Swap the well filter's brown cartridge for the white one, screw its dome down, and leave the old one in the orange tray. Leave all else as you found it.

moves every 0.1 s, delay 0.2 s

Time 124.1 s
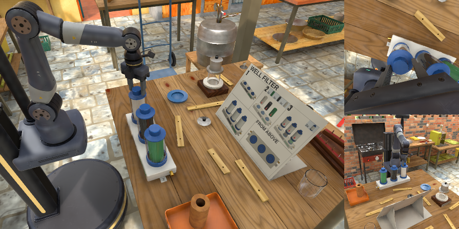C542 R465647449500600500594500466056e384568439

R499499500500443500500
R499499500500442500500
R500500500500442500500
R500500499500443500500
R500500499500443500500
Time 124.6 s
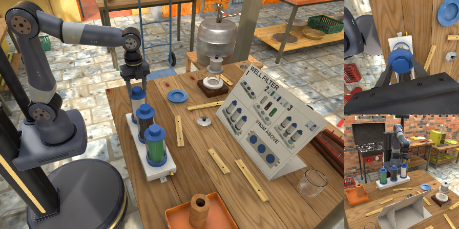C542 R465647449500600500580500560056e384568439

R500499499501443500500
R500499500501442500500
R499500500500443500500
R500500500500443500500
R500500500500442500500
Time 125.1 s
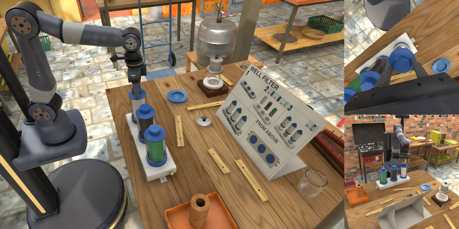C542 R465647448500600501474499597056e384568439

R500500500500443500500
R499500500500443500500
R499500499500443500500
R499499499500442500500
R500499499501442500500
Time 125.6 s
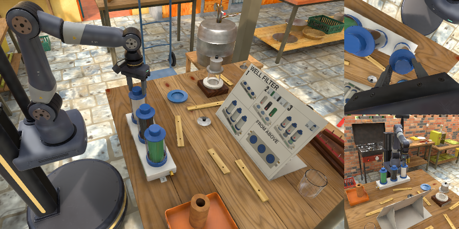C542 R465647448499600500402499522056e385568439

R500500500501442500500
R500500500500442500500
R499500500500443499500
R499500500501446500460
R500500499500467500460
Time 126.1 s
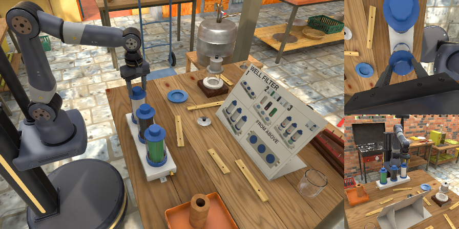C542 R466647448499600500436499423056e384568439

R500500499500488500460
R499499499500499500460
R499499499500501500490
R499499499500501500490
R499499499500500500490
hold
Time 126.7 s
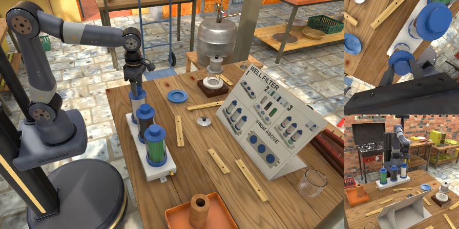C542 R466647449500600500471500404043e384568439

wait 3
R499500499500525500500
R499500499500549500500
R499500499500557500500
R499499499500557500500
R499499500500557500500
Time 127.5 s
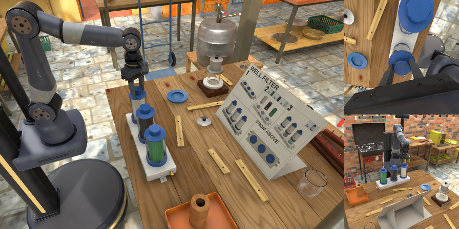C542 R465647448500600500424500435043e384568439

R500500500500557500500
R501500500500558500500
R501500500499557500500
R502500500499557500500
R503499500500557500500
